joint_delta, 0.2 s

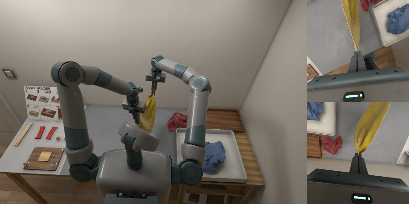R joints 120 12 -118 69 -52 79 46, 703 -47 400, 0 10 -100, 0 100 10, 2. L joints 155 9 -138 123 -29 42 41, 432 36 398, 2 -10 -99, -29 -95 9, 2. Torso joints 770. Base. Camera -355 -85 1349, 71 2 -70, 5 -100 2

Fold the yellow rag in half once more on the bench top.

R494521512517512484498498 L464597513515371553448498 B500500500
